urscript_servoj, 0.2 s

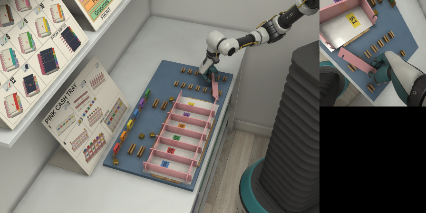R joints -4 34 109 30 -97 42, 331 -376 53, -43 26 -87, 74 -45 -50, 0, tips 16 38 124, 23 53 124, 6 53 124, -10 41 57, -22 41 52. Torso joints 457. Base. Camera 1199 756 1261, -32 -64 -70, -88 47 -2
servoj([-0.0742, 0.5977, 1.9036, 0.5216, -1.6845, 0.7245])
rq_move(255)
set_thumb([0.016, 0.038, 0.124])
set_index([0.023, 0.053, 0.124])
set_middle([0.006, 0.053, 0.124])
set_ring([-0.010, 0.041, 0.057])
set_little([-0.022, 0.041, 0.052])
set_torso([0.457])
set_base([0.000, 0.000, 0.0000])

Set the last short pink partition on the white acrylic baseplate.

servoj([-0.0755, 0.6138, 1.9190, 0.5412, -1.6946, 0.7377])
set_thumb([0.016, 0.051, 0.119])
set_index([0.022, 0.048, 0.123])
set_middle([0.006, 0.046, 0.121])
set_ring([-0.010, 0.042, 0.056])
set_little([-0.021, 0.041, 0.051])
